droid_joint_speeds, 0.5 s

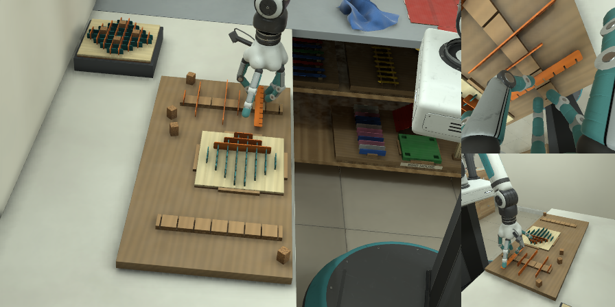R joints 4 34 118 0 27 164, 513 -29 74, 0 0 -100, -98 -21 0, 28, tips 0 -22 146, 112 -36 129, 13 18 147, -13 17 147, -112 -36 129. Torso joints 710. Camera 292 1443 1068, 15 -77 -63, -97 -25 7

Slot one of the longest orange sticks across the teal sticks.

[0.00, 0.09, -0.01, 0.00, -0.07, 0.02, 0.82, 0.000, 0.000, 0.000, 0.000, 0.000, 0.000, 0.000, 0.000, 0.000, 0.000, 0.000, 0.000, 0.000, 0.000, 0.000, 0.000]
